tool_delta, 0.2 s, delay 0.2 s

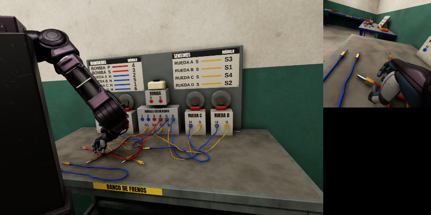R -342 399 811, -29 90 -34, -76 0 64, 13, tips 14 22 90, 15 58 91, 5 37 62, -8 34 55, -18 33 50. Base. Camera 423, -2 22 97, 100 7 0

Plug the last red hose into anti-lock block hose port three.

R495501509500500502501t500500500m500500500l500500500 B500500500
